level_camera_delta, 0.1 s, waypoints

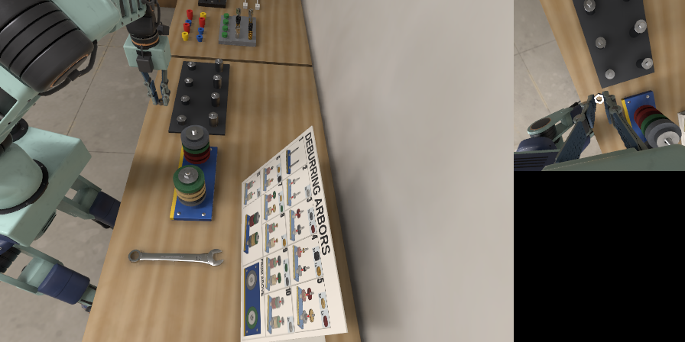R -231 618 657, 0 100 1, 100 0 -4, 18. Base. Camera 758, 7 83 56, 100 -9 0

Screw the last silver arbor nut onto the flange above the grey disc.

R526479472500427500490
